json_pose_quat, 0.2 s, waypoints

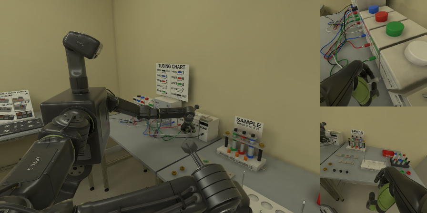R 427 -374 1068, -11 42 -90, 97 26 0, 17, tips 17 24 107, 17 69 107, 6 43 74, -10 40 66, -21 39 60. L 629 410 894, 49 -1 -87, 49 -82 29, 2, tips 17 -34 106, 18 -56 108, 7 -45 63, -10 -43 56, -22 -42 51. Base. Camera 236 -713 1445, 14 95 -28, 99 -15 -1
{"right": {"position": [0.427, -0.374, 1.068], "rotation": [0.177, -0.593, -0.774, -0.138], "gripper": 0.017, "thumb": [0.017, 0.024, 0.107], "index": [0.017, 0.069, 0.107], "middle": [0.006, 0.043, 0.074], "ring": [-0.010, 0.040, 0.066], "little": [-0.021, 0.039, 0.060]}, "left": {"position": [0.629, 0.410, 0.894], "rotation": [0.083, 0.924, 0.286, 0.242], "gripper": 0.002, "thumb": [0.017, -0.034, 0.106], "index": [0.018, -0.056, 0.108], "middle": [0.007, -0.045, 0.063], "ring": [-0.010, -0.043, 0.056], "little": [-0.022, -0.042, 0.051]}, "base": [0.000, 0.000, 0.000]}

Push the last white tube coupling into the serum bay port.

{"right": {"position": [0.426, -0.374, 1.068], "index": [0.016, 0.069, 0.107], "middle": [0.006, 0.044, 0.073], "little": [-0.021, 0.039, 0.059]}, "left": {"position": [0.636, 0.414, 0.895], "rotation": [0.080, 0.924, 0.286, 0.240], "gripper": 0.000, "thumb": [0.019, -0.050, 0.097], "index": [0.022, -0.040, 0.098], "ring": [-0.010, -0.043, 0.055]}}
